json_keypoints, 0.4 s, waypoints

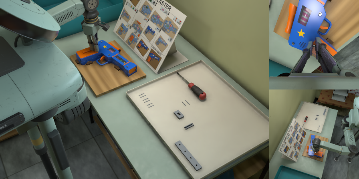R 554 354 78, 0 0 -100, -87 -50 0, 8. Base. Camera -41 -734 1004, 43 56 -71, 78 -62 -3
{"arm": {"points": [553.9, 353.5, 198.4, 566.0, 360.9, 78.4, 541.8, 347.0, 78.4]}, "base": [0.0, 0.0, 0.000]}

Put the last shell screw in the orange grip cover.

{"arm": {"points": [548.7, 352.9, 198.3, 558.5, 349.5, 78.3, 539.6, 357.1, 78.3]}}
